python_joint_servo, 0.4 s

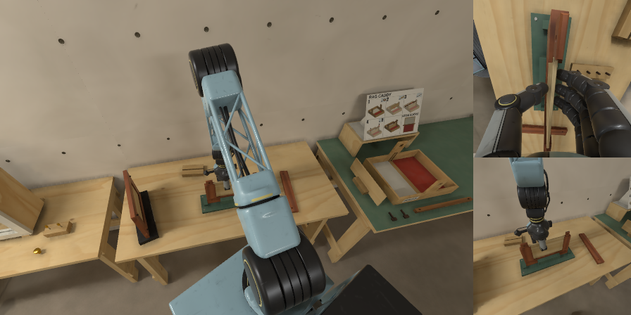R joints 15 58 -5 112 20 7 -16, 615 -209 181, 5 -5 -100, 92 -38 7, 9, tips 0 -19 176, 30 14 178, 0 14 178, -30 13 179. Torso joints 850. Camera 4 157 1179, 54 -39 -74, -59 -81 0
arm.servo_j([0.266, 1.006, -0.093, 1.949, 0.354, 0.129, -0.271])
arm.gripper.move(0.009)
arm.move_thumb(0.000, -0.019, 0.176)
arm.move_index(0.030, 0.014, 0.178)
arm.move_middle(0.000, 0.014, 0.178)
arm.move_ring(-0.030, 0.013, 0.179)
torso.move(0.850)

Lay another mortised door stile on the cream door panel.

arm.gripper.move(0.044)
arm.move_thumb(0.000, -0.037, 0.175)
arm.move_index(0.030, 0.033, 0.178)
arm.move_middle(0.000, 0.033, 0.178)
arm.move_ring(-0.030, 0.034, 0.178)
